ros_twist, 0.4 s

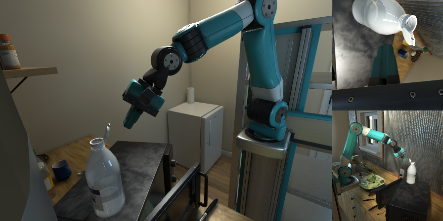R 687 -346 491, 50 -34 -80, 66 -45 60, 0. Camera 932 2 654, -72 -62 -31, -64 77 -6

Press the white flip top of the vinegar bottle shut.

twist: {linear: {x: 0.070, y: -0.054, z: -0.012}, angular: {x: 0.00, y: 0.00, z: 0.00}}
gripper: {position: 0.000}
